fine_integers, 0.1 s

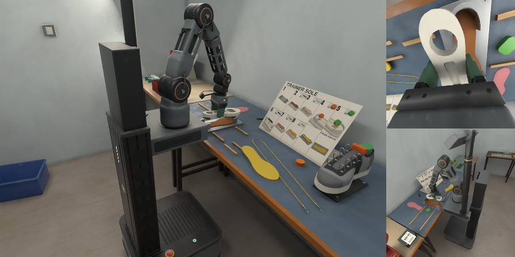R 346 52 108, -9 1 -100, 12 99 -1, 56. Base. Camera -368 -874 599, 46 76 -45, 86 -51 1
34575,5190,10815,-1852,-30413,-4,5614,0,0,0

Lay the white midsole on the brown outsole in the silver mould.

34599,8686,10803,-1825,-30063,-126,4659,-2,0,2
